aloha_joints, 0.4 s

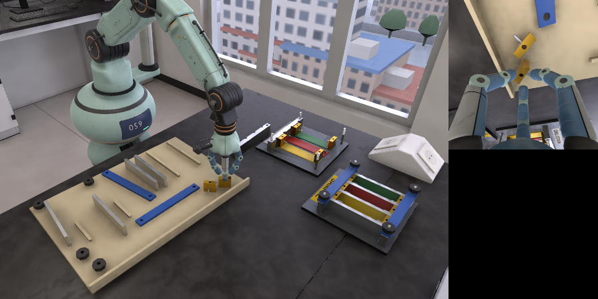R joints 3 47 83 -1 45 -133, 589 -35 60, 2 -2 -100, -66 75 -3, 27, tips 0 -22 146, 18 11 147, -18 11 147. Torso joints 322. Base. Camera 1130 -659 733, -54 61 -58, 75 66 0
[0.050, 0.825, 1.449, -0.023, 0.779, -2.324, 0.19, 0.000, -0.022, 0.146, 0.018, 0.011, 0.147, -0.018, 0.011, 0.147, 0.322, 0.000, 0.000, 0.000]

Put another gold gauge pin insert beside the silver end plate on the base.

[0.050, 0.844, 1.448, -0.024, 0.760, -2.323, 0.19, 0.000, -0.022, 0.147, 0.019, 0.011, 0.146, -0.019, 0.011, 0.146, 0.322, 0.000, 0.000, 0.000]
